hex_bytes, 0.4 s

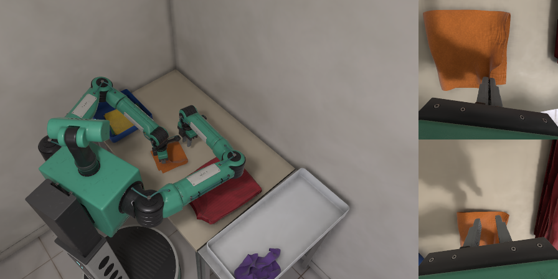R -122 1452 1113, -9 99 -7, 64 0 -77, 30. L -243 1497 1025, 0 100 0, 26 0 -97, 2. Base. Camera 1543, 0 79 61, 100 0 0

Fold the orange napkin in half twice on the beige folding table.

800800800800800800BAF7D08568568007FE81BF88800800800
